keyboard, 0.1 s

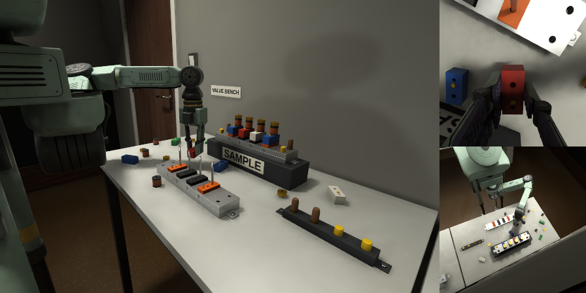R -87 254 736, 1 100 0, -92 1 39, 25. Base. Camera 1175, 0 32 95, 100 -1 0

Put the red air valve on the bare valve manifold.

> r12 s8 e11 x12
